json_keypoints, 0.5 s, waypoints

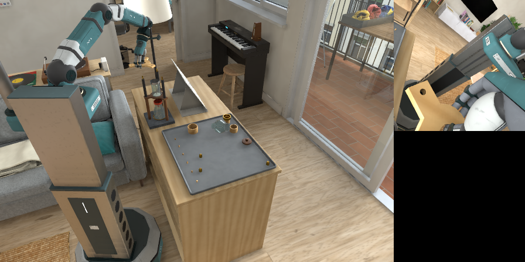R 528 -207 418, 1 14 -99, -97 23 2, 20, tips 15 27 124, 22 62 125, 4 62 125. Base. Camera -967 -638 1094, 79 6 -62, 5 -100 -4
{"arm": {"points": [527.4, -222.9, 536.5, 547.8, -211.2, 417.1, 508.9, -202.1, 418.1], "thumb": [15.1, 27.3, 124.3], "index": [21.5, 62.5, 125.0], "middle": [4.1, 62.1, 124.7]}, "base": [0.0, 0.0, 0.000]}

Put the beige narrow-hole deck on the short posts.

{"arm": {"points": [529.4, -271.3, 503.1, 545.1, -260.2, 384.0, 521.3, -252.3, 384.3], "thumb": [16.4, 50.3, 117.2], "index": [21.1, 50.5, 121.1], "middle": [4.1, 52.4, 120.3]}}
